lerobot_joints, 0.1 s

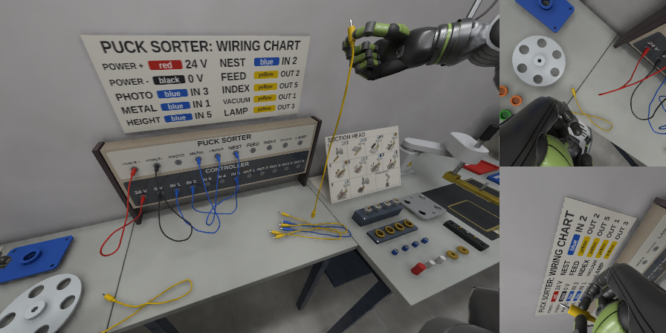R joints 123 83 -81 93 132 -55 96, 457 -334 609, 28 94 19, 86 -15 -50, 1, tips 17 33 107, 19 53 110, 6 45 62, -10 44 56, -22 42 51. L joints 55 91 -30 116 119 -89 105, 349 298 327, -4 -87 -49, -37 -44 82, 14, tips 17 -26 106, 17 -68 108, 7 -44 74, -10 -40 66, -21 -39 59. Torso joints 474. Base. Head -17 36. Camera 105 -26 609, 77 -24 -59, -29 -96 0
{"right_j1.pos": 122.7, "right_j2.pos": 82.6, "right_j3.pos": -81.0, "right_j4.pos": 93.4, "right_j5.pos": 132.4, "right_j6.pos": -55.5, "right_j7.pos": 95.9, "right_grip.pos": 1, "right_thumb_x.pos": 17.4, "right_thumb_y.pos": 33.4, "right_thumb_z.pos": 107.3, "right_index_x.pos": 18.8, "right_index_y.pos": 53.3, "right_index_z.pos": 109.6, "right_middle_x.pos": 6.1, "right_middle_y.pos": 44.9, "right_middle_z.pos": 62.4, "right_ring_x.pos": -10.1, "right_ring_y.pos": 43.5, "right_ring_z.pos": 55.5, "right_little_x.pos": -21.9, "right_little_y.pos": 42.0, "right_little_z.pos": 50.7, "left_j1.pos": 54.6, "left_j2.pos": 90.5, "left_j3.pos": -30.1, "left_j4.pos": 116.5, "left_j5.pos": 118.6, "left_j6.pos": -88.9, "left_j7.pos": 104.7, "left_grip.pos": 15, "left_thumb_x.pos": 17.1, "left_thumb_y.pos": -26.5, "left_thumb_z.pos": 106.5, "left_index_x.pos": 17.3, "left_index_y.pos": -67.5, "left_index_z.pos": 108.0, "left_middle_x.pos": 6.6, "left_middle_y.pos": -43.6, "left_middle_z.pos": 73.7, "left_ring_x.pos": -9.6, "left_ring_y.pos": -40.1, "left_ring_z.pos": 65.9, "left_little_x.pos": -21.1, "left_little_y.pos": -39.2, "left_little_z.pos": 59.3, "t1.pos": 473.9, "forward.pos": 0.0, "left.pos": 0.0, "turn_left.pos": 0.0, "pan.pos": -17.0, "tilt.pos": 35.9}

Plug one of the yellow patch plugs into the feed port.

{"right_j1.pos": 122.7, "right_j2.pos": 82.6, "right_j3.pos": -81.0, "right_j4.pos": 93.4, "right_j5.pos": 132.4, "right_j6.pos": -55.5, "right_j7.pos": 95.9, "right_grip.pos": 0, "right_thumb_x.pos": 18.4, "right_thumb_y.pos": 49.5, "right_thumb_z.pos": 98.2, "right_index_x.pos": 23.7, "right_index_y.pos": 32.4, "right_index_z.pos": 91.2, "right_middle_x.pos": 6.1, "right_middle_y.pos": 45.0, "right_middle_z.pos": 62.5, "right_ring_x.pos": -10.3, "right_ring_y.pos": 43.4, "right_ring_z.pos": 55.6, "right_little_x.pos": -21.5, "right_little_y.pos": 42.0, "right_little_z.pos": 50.8, "left_j1.pos": 54.6, "left_j2.pos": 90.5, "left_j3.pos": -30.1, "left_j4.pos": 116.5, "left_j5.pos": 118.6, "left_j6.pos": -88.9, "left_j7.pos": 104.7, "left_grip.pos": 15, "left_thumb_x.pos": 17.1, "left_thumb_y.pos": -26.4, "left_thumb_z.pos": 106.0, "left_index_x.pos": 17.2, "left_index_y.pos": -67.8, "left_index_z.pos": 108.2, "left_middle_x.pos": 6.6, "left_middle_y.pos": -43.6, "left_middle_z.pos": 73.8, "left_ring_x.pos": -9.7, "left_ring_y.pos": -40.3, "left_ring_z.pos": 65.3, "left_little_x.pos": -20.8, "left_little_y.pos": -39.0, "left_little_z.pos": 58.9, "t1.pos": 473.9, "forward.pos": -0.1, "left.pos": 0.0, "turn_left.pos": 0.0, "pan.pos": -17.0, "tilt.pos": 35.9}
